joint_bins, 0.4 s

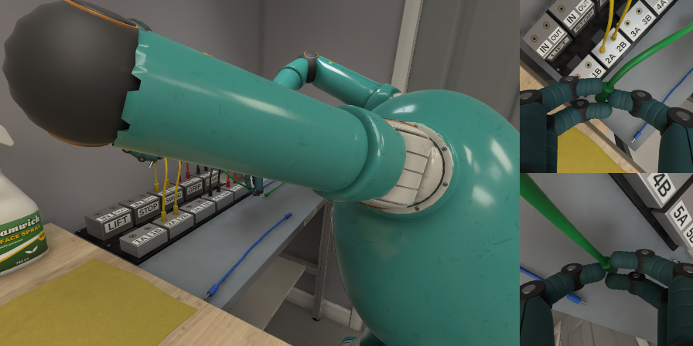R joints 127 45 -103 118 -86 75 -38, 415 -78 925, 18 -19 -97, 67 -70 26, 1, tips 0 -9 129, 12 12 131, -12 6 130. L joints 112 85 -74 109 -69 73 -90, 496 205 1083, 24 -32 -92, -78 -63 1, 0, tips 0 10 130, 12 -11 132, -12 -2 127. Torso joints 443. Base. Camera 27 624 1262, 44 -84 -33, -88 -47 3

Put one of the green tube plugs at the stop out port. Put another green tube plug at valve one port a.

133 131 131 139 105 106 182 0 128 128 128 128 128 128 128 128 128 92 123 149 82 175 65 86 0 128 123 124 128 132 125 128 132 126 127 128 128 128
